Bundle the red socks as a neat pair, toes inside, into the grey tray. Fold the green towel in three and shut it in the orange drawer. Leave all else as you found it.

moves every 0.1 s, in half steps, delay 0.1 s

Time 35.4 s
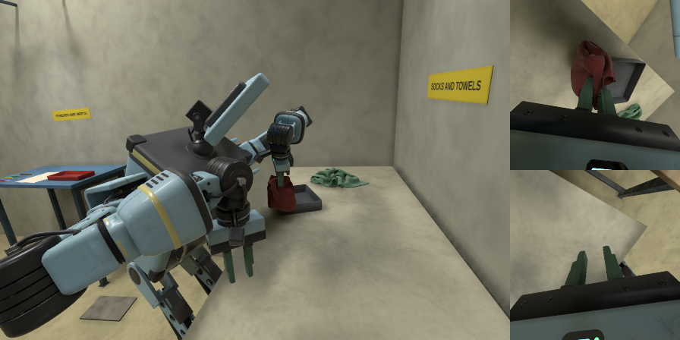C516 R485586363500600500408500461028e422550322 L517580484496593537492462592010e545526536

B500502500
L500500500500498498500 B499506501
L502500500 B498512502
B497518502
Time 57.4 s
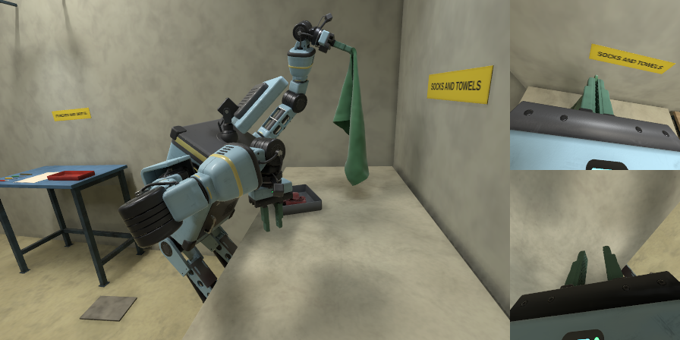C516 R505586411500600500409500458028e444550368 L602461537584547473470500405003e547507578

hold
hold
hold
hold
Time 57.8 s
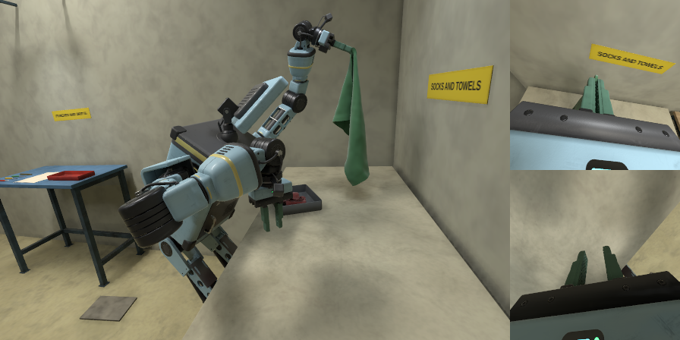C516 R505586411500600500409500458028e444550368 L602461537584547473470500405003e547507578

E501490
E502466
E503432
E505400
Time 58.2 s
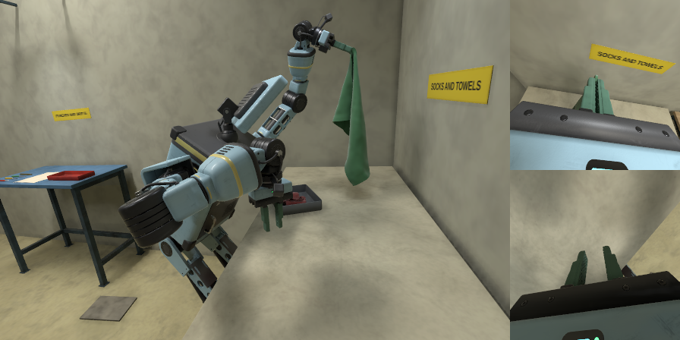C516 R505586411500600500409500458028e444550368 L602461537584547473470500405003e547507578

E506381
E506379
E505396
E503428
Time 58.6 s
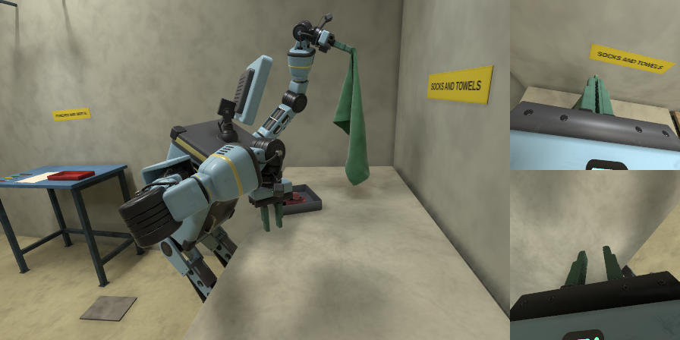C516 R505586411500600500409500458028e444550368 L602461537584547473470500405003e547507578

hold
hold
hold
hold
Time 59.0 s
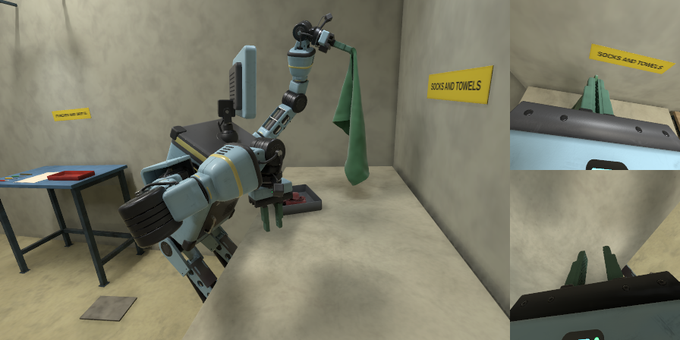C516 R505586411500600500409500458028e444550368 L602460537584547473470500405003e547507578

hold
hold
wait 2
B500499500
B499496502
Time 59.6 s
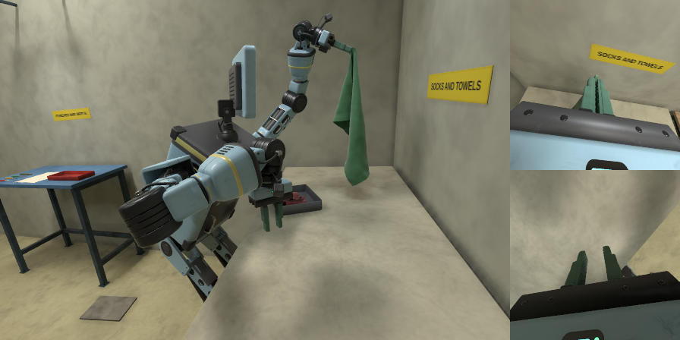C516 R505586411500600500409500458028e444550368 L602461537584547473470500405003e547507578

B499492504
B498487505
B497483507
B496479509
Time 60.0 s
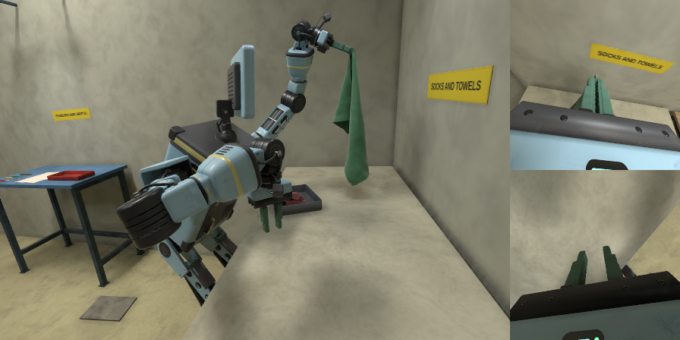C516 R504586409500600500410500457028e443550365 L600461537584547474471500404003e545507577

B496476511
B496473512
B495470513
B494467514
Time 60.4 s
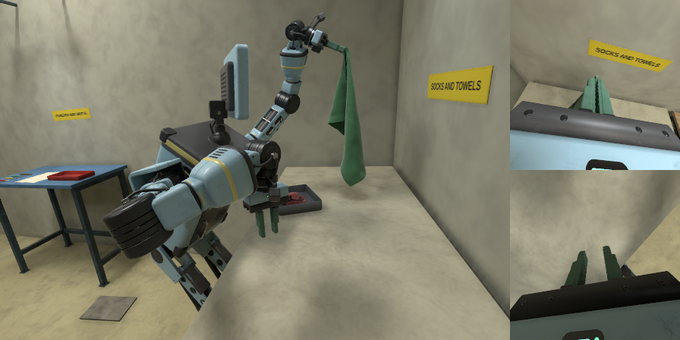C516 R501586403500600500411500454028e442550357 L593461533585547477474500404003e536507572

B494464515
B494463516
B494462516
B494462516
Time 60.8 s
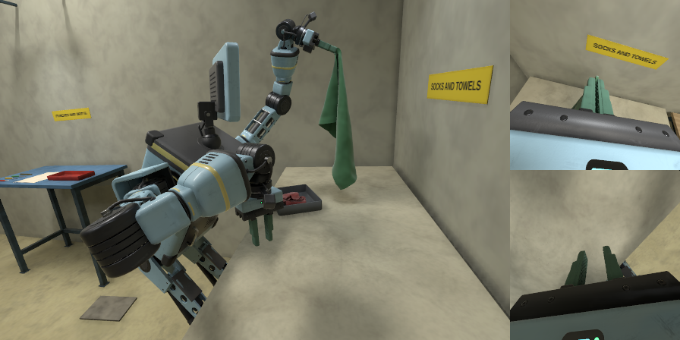C516 R497586393500600500413500450028e440550345 L582460528586547480478500402003e525507564

B494461516
B494462517
B494463516
B494465515
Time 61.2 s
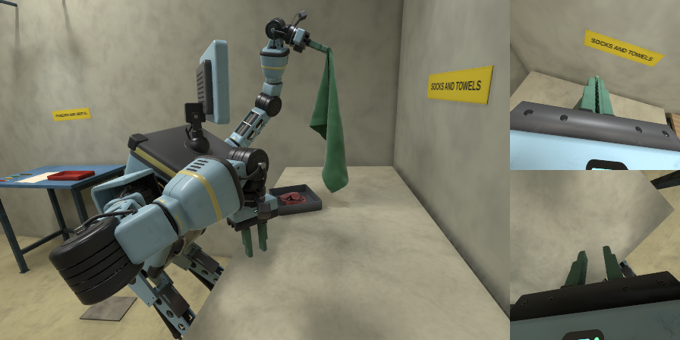C516 R493586382500600500416500446028e438550332 L572460521587547485483500401003e512507554

B495467514
B495470513
B496473512
B496476510
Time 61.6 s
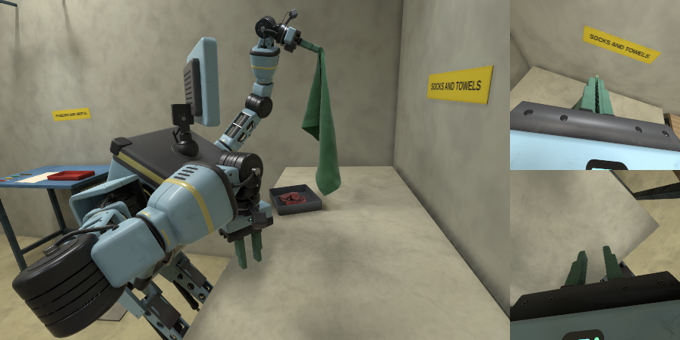C516 R490586373500600500418500443028e437550320 L563460515588547489487500401003e502507545

B497480509
B497484507
B498489505
B499493503
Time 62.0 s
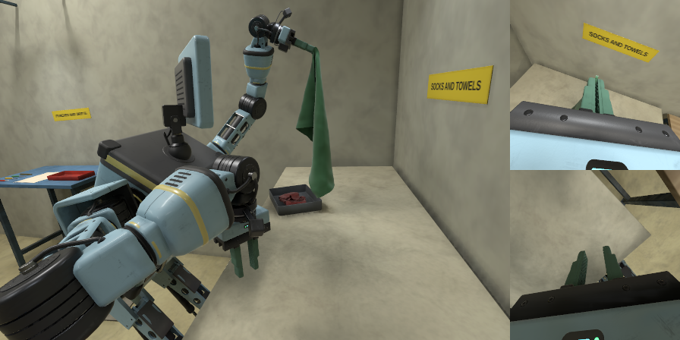C516 R488586367500600500420500440028e437550313 L557460511588547491490500401003e495507540

hold
hold
hold
hold
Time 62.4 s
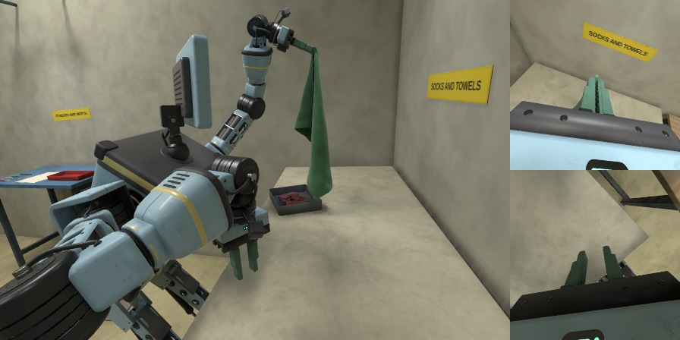C516 R488586366500600500420500440028e437550311 L556460510588547491490500400003e494507539

hold
hold
hold
hold
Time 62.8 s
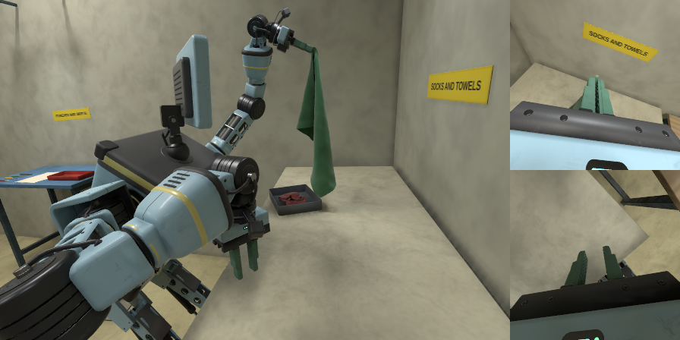C516 R488586366500600500420500440028e437550311 L556460510588547491490500400003e494507539

hold
hold
hold
hold
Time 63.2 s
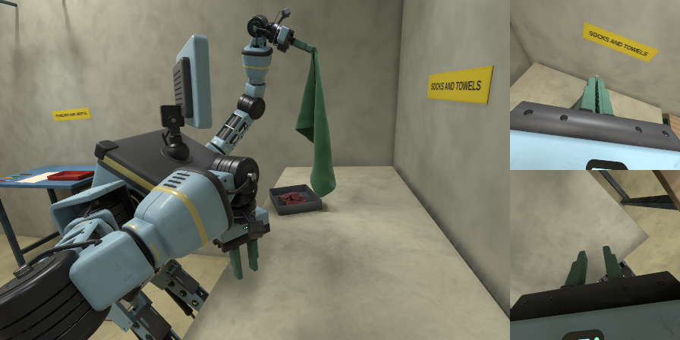C516 R488586366500600500420500440028e437550311 L556460510588547491490500400003e494507539

hold
hold
hold
hold
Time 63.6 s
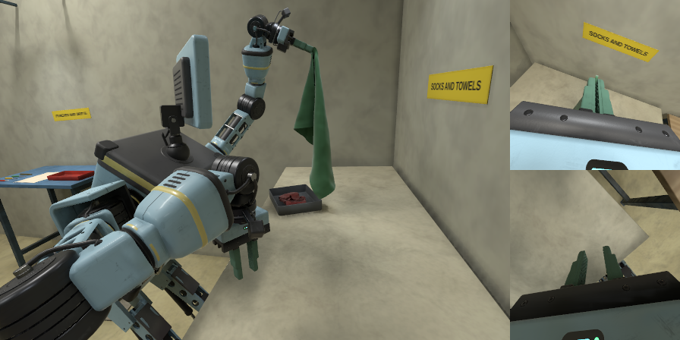C516 R488586366500600500420500440028e437550311 L556460510588547491490500400003e494507539

hold
hold
hold
hold
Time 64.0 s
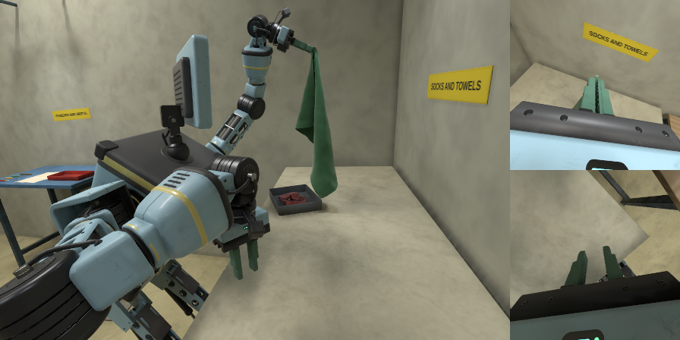C516 R488586366500600500420500440028e437550311 L556460510588547491490500400003e494507539

hold
hold
hold
hold
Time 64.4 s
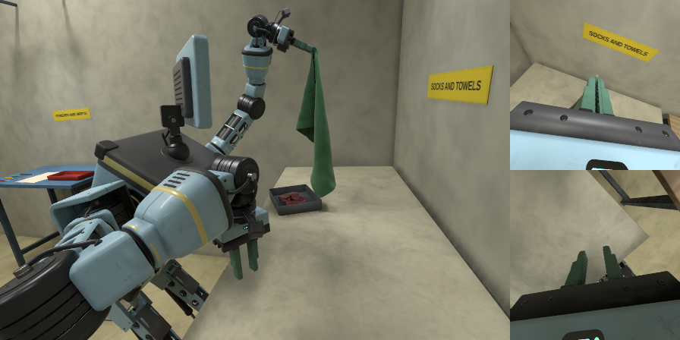C516 R488586366500600500420500440028e437550311 L556460510588547491490500400003e494507539

hold
hold
hold
hold
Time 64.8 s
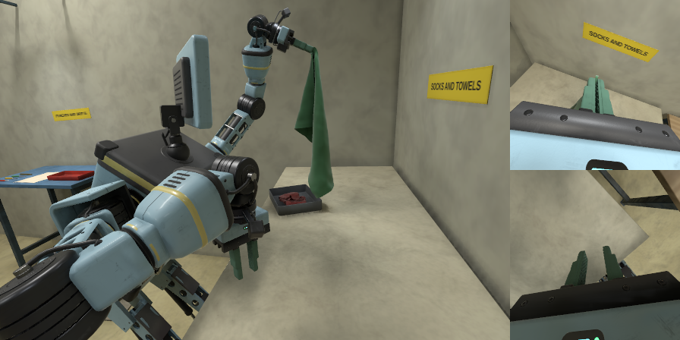C516 R488586366500600500420500440028e437550311 L556460510588547491490500400003e494507539

hold
hold
hold
hold
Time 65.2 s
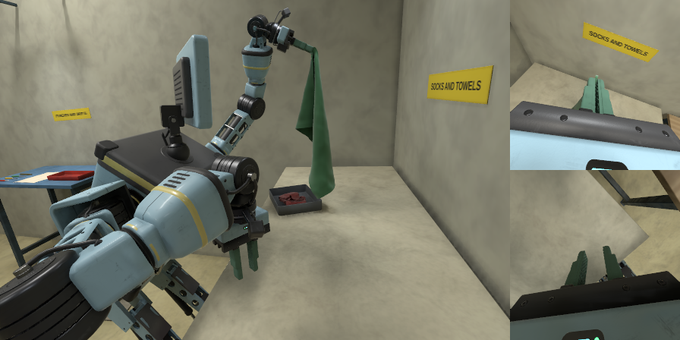C516 R488586366500600500420500440028e437550311 L556460510588547491490500400003e494507539

hold
hold
hold
hold
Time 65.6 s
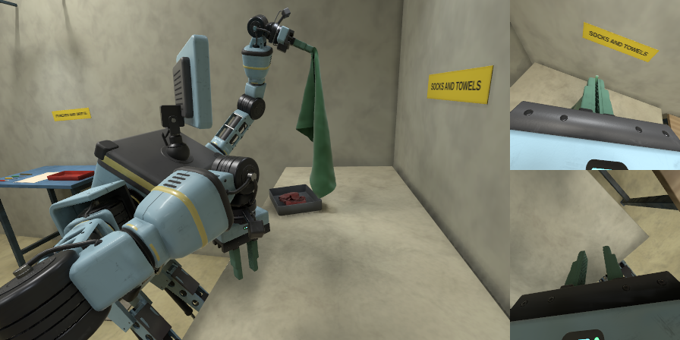C516 R488586366500600500420500440028e437550311 L556460510588547491490500400003e494507539

hold
hold
hold
hold
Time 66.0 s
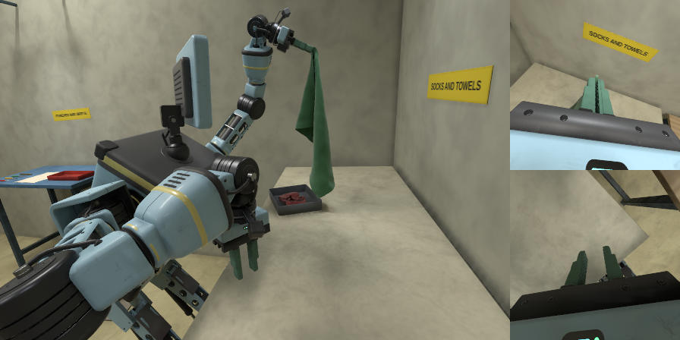C516 R488586366500600500420500440028e437550311 L556460510588547491490500400003e494507539

hold
hold
hold
hold
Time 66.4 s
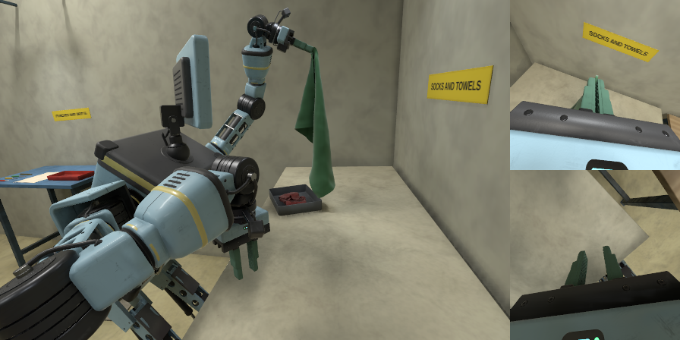C516 R488586366500600500420500440028e437550311 L556461510588547491490500400003e494507539

hold
hold
hold
hold
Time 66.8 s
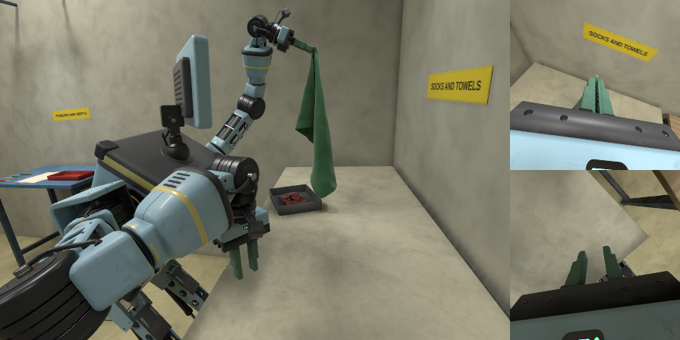C516 R488586366500600500420500440028e437550311 L556460510588547491490500400003e494507539

hold
hold
hold
hold
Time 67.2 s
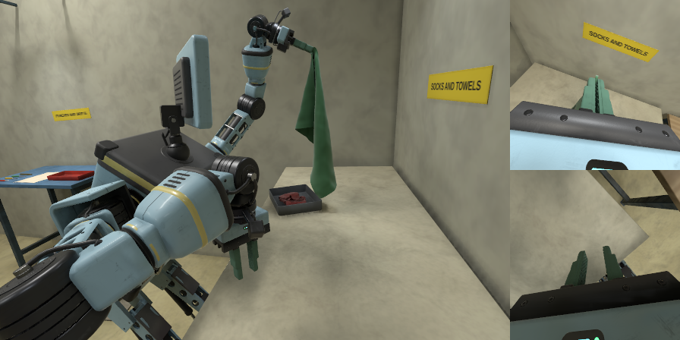C516 R488586366500600500420500440028e437550311 L556461510588547491490500400003e494507539

hold
hold
hold
hold
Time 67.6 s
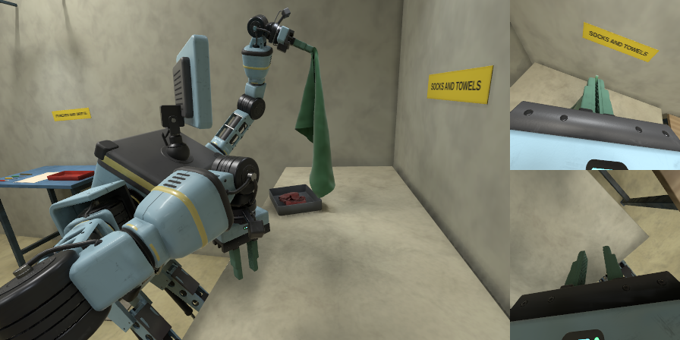C516 R488586366500600500420500440028e437550311 L556460510588547491490500400003e494507539

hold
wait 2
E487513
E460541
E427575
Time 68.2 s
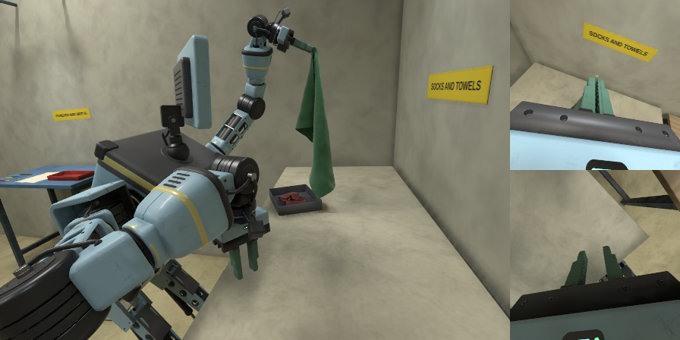C516 R488586366500600500420500440028e437550311 L556460510588547491490500400003e494507539

E399604
E385618
E388614
E409593
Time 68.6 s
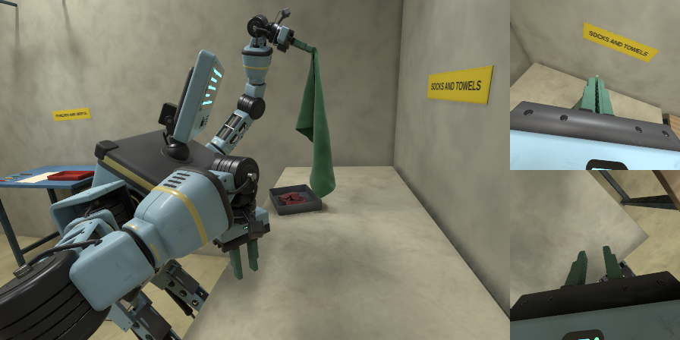C516 R488586366500600500420500440028e437550311 L556461510588547491490500400003e494507539

E443558
hold
hold
hold
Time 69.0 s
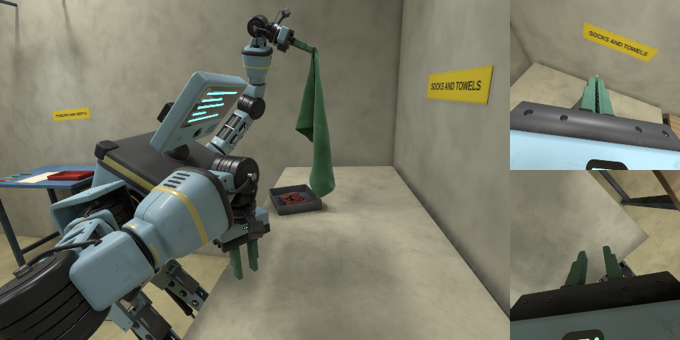C516 R488586366500600500420500440028e437550311 L556461510588547491490500400003e494507539

hold
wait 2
R503500495501492496522 L496502487485494504500
R506502492500486492500 L492502471469488509500
R507502490500484492500 L490502457456482514500
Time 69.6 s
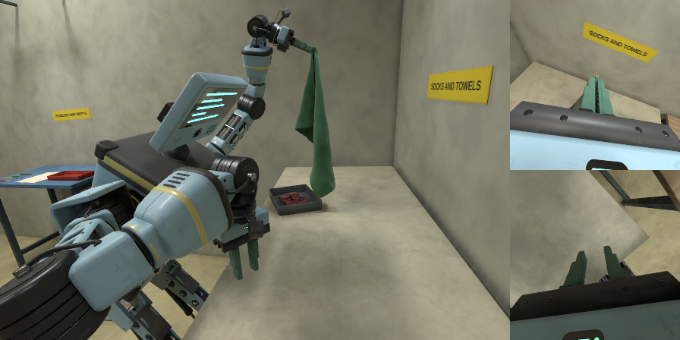C516 R488586366501600500421501438038e437550311 L556461509587548491492495400003e494507538

R509500487502482491500 L488502449447478517500
R509500487501478487500 L486504444439476519500
R511502487500474485500 L486504442437476520500
R510502485500472485500 L485508440433476521500
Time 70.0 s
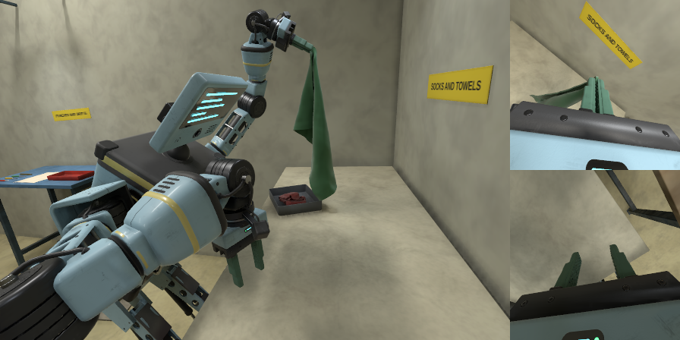C516 R490586363508600501431507428050e433551309 L554461499583553484509459409003e496505531

R512500484502472485500 L487514437435476520500
R514500484502472485500 L488526435436476522500
R514500484500472485500 L487538431437478522500
R515500486500470484500 L485558425445484519500
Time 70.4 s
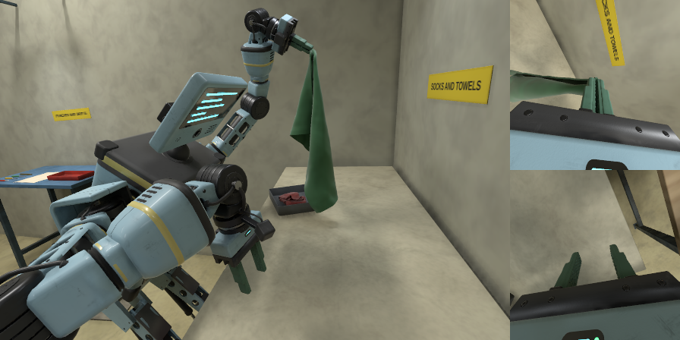C516 R493586360519598505449514415050e427554307 L550465485579555472532425442003e499507526

R515502486501470483500 L485574423455494517500e544560509
R512502484501470483500 L485580423471506514500e533556520
R512500484501470483500 L484578428486518510500e524548520
R512500484501468483500 L482576428496526507500e525548510
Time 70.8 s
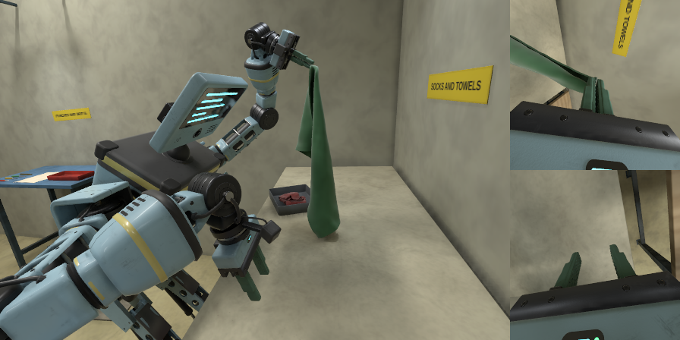C516 R496587356529595511471519406050e421556306 L547479469574554459544416470003e508518527

R512500484501468483500 L485574430500530506500
R512500484501470483500 L484570428501530504500
R512500484501470483500 L483570424501530504500
R512498484500470484500 L482570420501530502500
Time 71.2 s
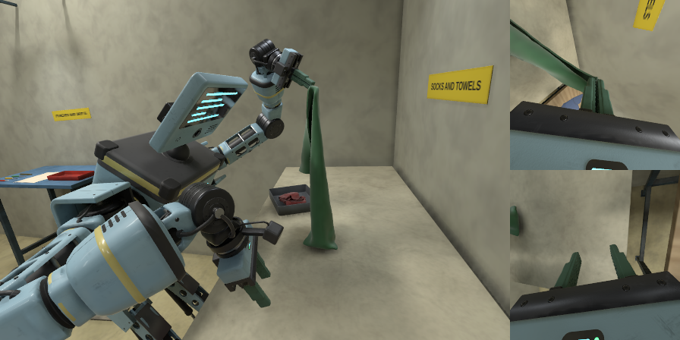C516 R498587353537591520497522403050e414559304 L544495454562556445541417462003e513528527

R510498485500470484500 L484572419501528502500
R510498485501470483500 L485572417501526502500
R510500485501470483500 L486568413500526500500
R510500485501470483500 L485564409500524500500
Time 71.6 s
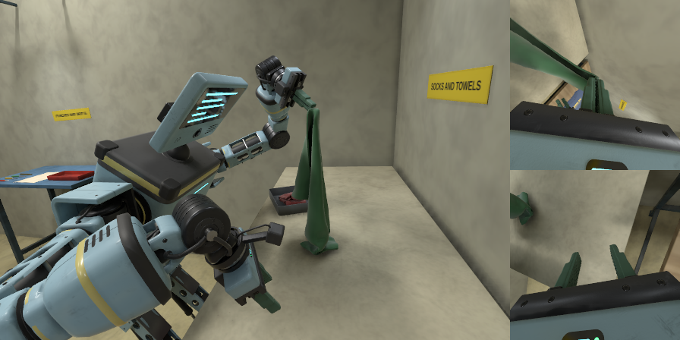C516 R501586350543586529521522405050e409560304 L540510436548557433534418454003e519539521

R510502485501468483500 L484560407500522500500
R510500485501468483500 L481556410500518500500
R510500485500470484500 L480550414500512500500
R510500485500470484500 L481544418500508500500
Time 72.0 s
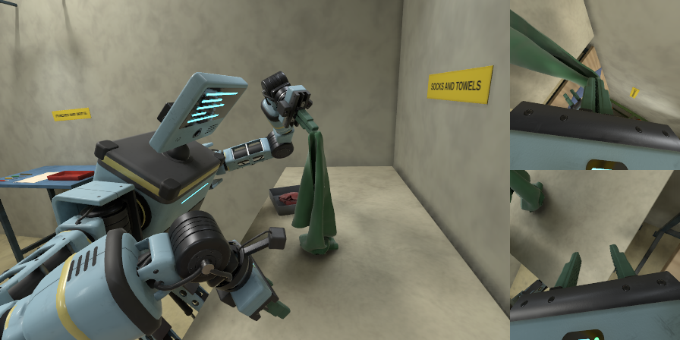C516 R503586346545580540545518413050e406562304 L537524417537557427526418449003e521547511

R508500485502470485500 L483542417499506498500
R508500485502470485500 L481540418
R509500487500472485500e504498499 L480536422
R507498488500472485500 L483534430500500500500
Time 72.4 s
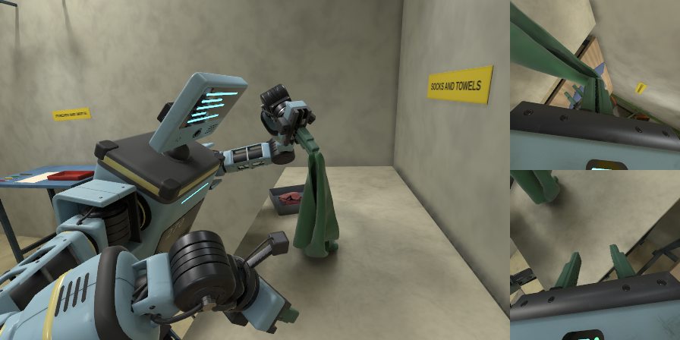C516 R505586343544574551565512425050e407563304 L533533399534557425524418448003e521550499

R507498488502472485500 L486534442
R505500488501476487500 L490532455
R506500490499482490500 L493534467
R504500493499484490500 L496528478
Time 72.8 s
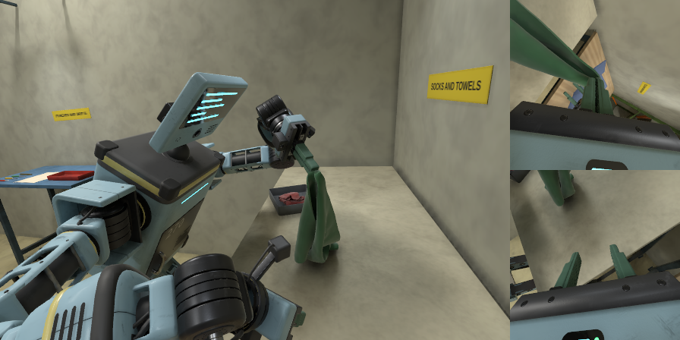C516 R506586340540570560580505440050e409563304 L529540386534557425524418448003e520553489

R504500493502484491500 L496522485
R503500495501490496500 L498512492
hold
hold
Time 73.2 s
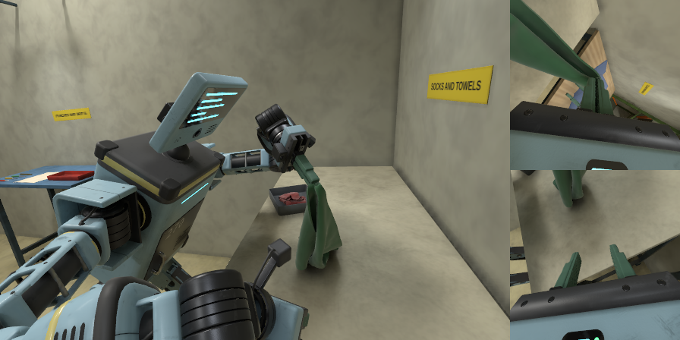C516 R507586339538567564586501449050e411564304 L529545382534557425524418448003e520555487

hold
hold
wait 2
L485496498502508499500
L472494495502518499500
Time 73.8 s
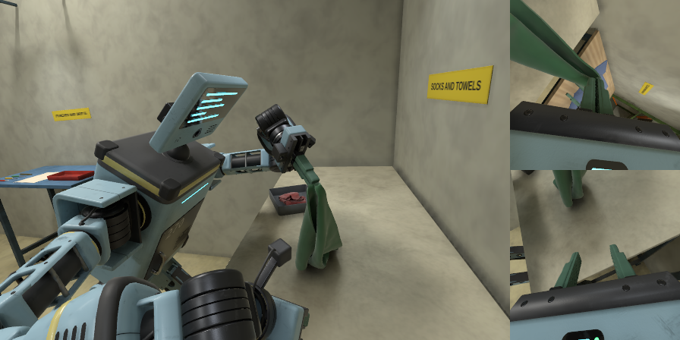C516 R507586339538567564586500449050e411564304 L529545382534557425524418448003e520555487

L459490493500526500500
L452488491498530501500
L445486490500534500500
L441488489500536500500
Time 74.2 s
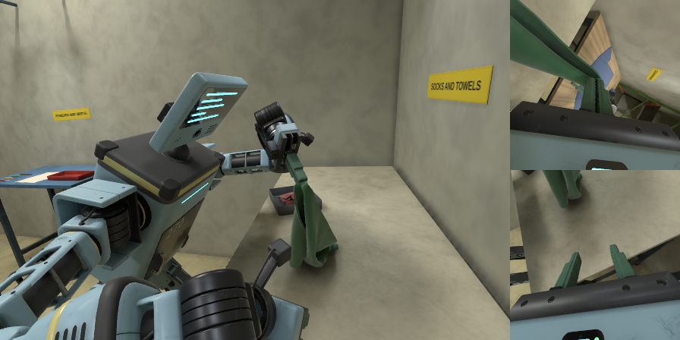C516 R507586339538567564586500449050e411564304 L521543381521557421515418445003e520556487

L441488489500536500500
L446488492500534500500
L457490495500528500500
L465492495500520500500
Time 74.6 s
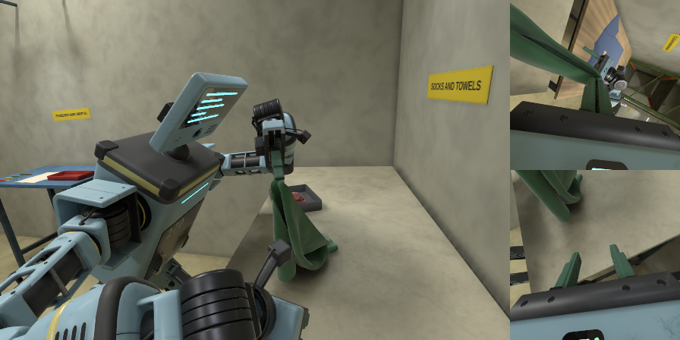C516 R507586339538567564586500449050e411564304 L509540379500558418500418442003e519556483

L481494497500512500500
L494498500
hold
hold
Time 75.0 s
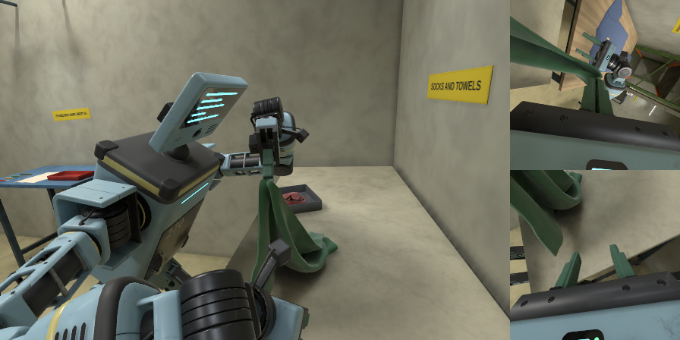C516 R507586339538567564586500449050e411564304 L504539378492558419494418443003e518557482

hold
L500500500499500498500
hold
hold
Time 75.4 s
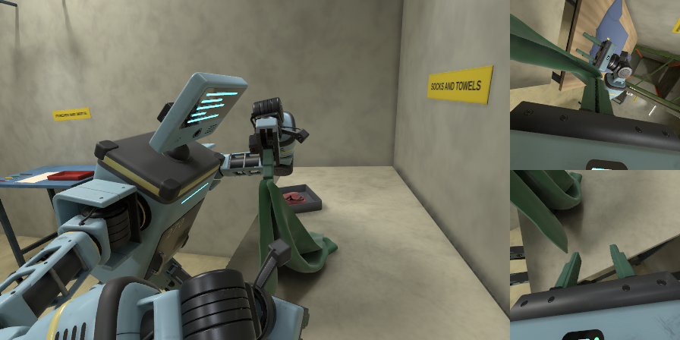C516 R507586339538567564586500449050e411564304 L504539378492557419494418443003e518557482

hold
hold
hold
hold
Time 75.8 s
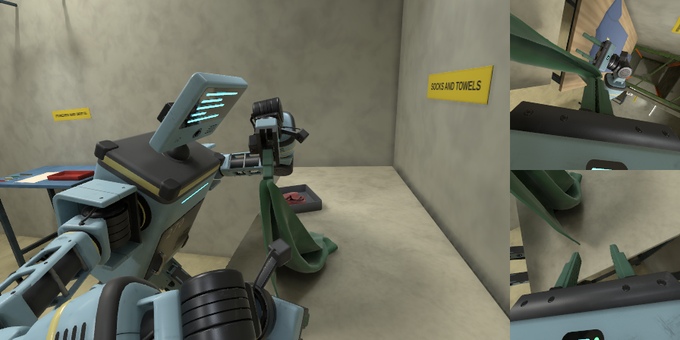C516 R507586339538567564586500449050e411564304 L504539378492557419494418443003e518557482

hold
hold
hold
hold
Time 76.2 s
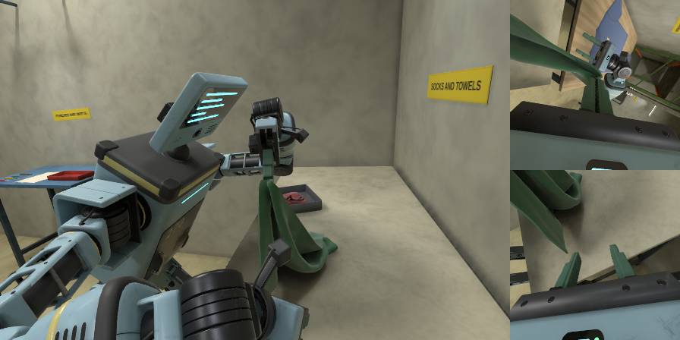C516 R507586339538567564586500449050e411564304 L504539378492557419494418443003e518557482

hold
hold
hold
hold
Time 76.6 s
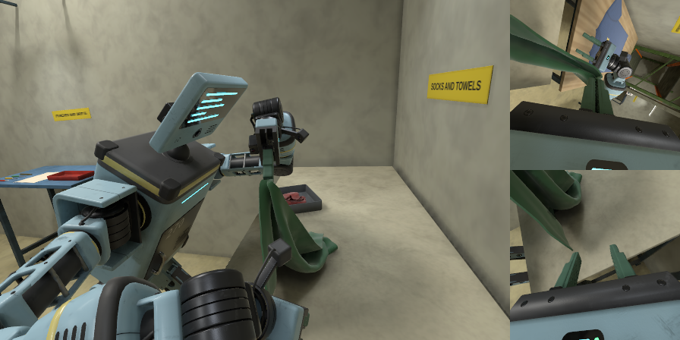C516 R507586339538567564586500449050e411564304 L504539378492557419494418443003e518557482

hold
hold
hold
hold
